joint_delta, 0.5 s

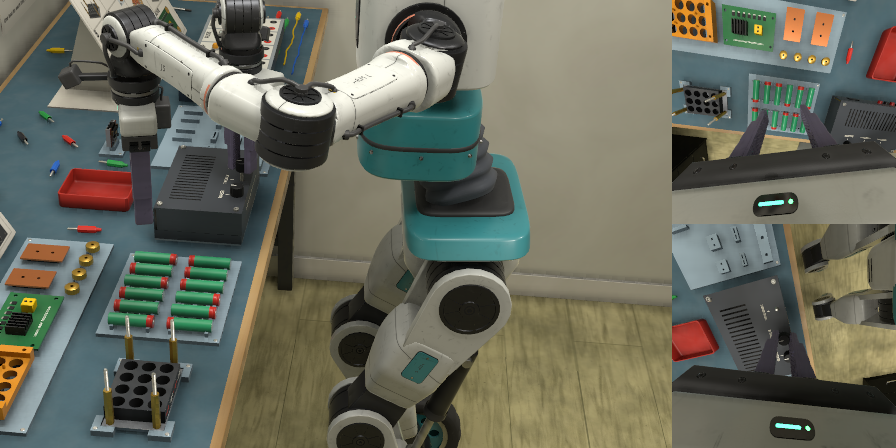R joints 88 4 -90 105 87 -91 37, 323 55 99, 0 0 -100, -90 44 0, 20. L joints 98 60 -91 106 96 -95 -122, 443 298 161, 0 0 -100, 22 -98 0, 60. Torso joints 343. Base. Camera 178 1660 984, -1 -85 -53, -100 -1 4

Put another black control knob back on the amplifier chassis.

R478504477498472519495480 L500500500499500500499500 B500500500
